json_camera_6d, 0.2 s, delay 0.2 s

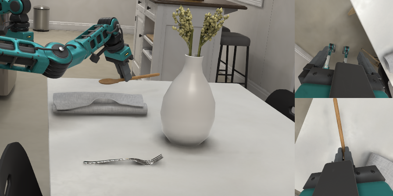R -77 -77 1765, 26 78 57, 71 25 -66, 10. L -455 -118 1741, -8 96 27, 82 22 -53, 94. Camera 1232, 8 -96 -27
{"right": {"position": [-0.077, -0.077, 1.765], "rotation": [0.657, -0.575, 0.487, 0.708, 0.247, -0.662], "gripper": 0.010}, "left": {"position": [-0.455, -0.118, 1.741], "rotation": [0.572, -0.178, 0.801, 0.816, 0.224, -0.533], "gripper": 0.094}}

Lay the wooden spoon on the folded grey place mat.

{"right": {"position": [-0.113, -0.080, 1.686], "rotation": [0.782, -0.517, 0.347, 0.536, 0.275, -0.798], "gripper": 0.005}, "left": {"position": [-0.455, -0.118, 1.741], "rotation": [0.572, -0.179, 0.801, 0.816, 0.225, -0.533], "gripper": 0.094}}
